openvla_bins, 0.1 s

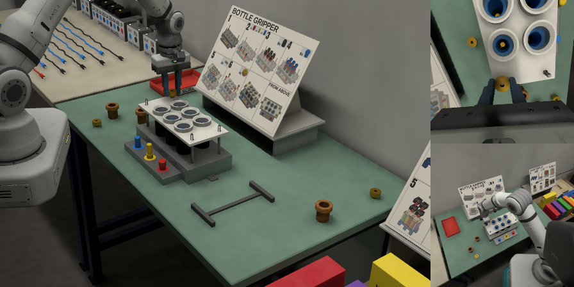R -134 -163 1815, 0 87 50, -88 23 -41, 28. Base. Camera 1731, 1 -87 -50

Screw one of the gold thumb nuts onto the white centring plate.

128 128 128 127 167 151 1 128 128 128
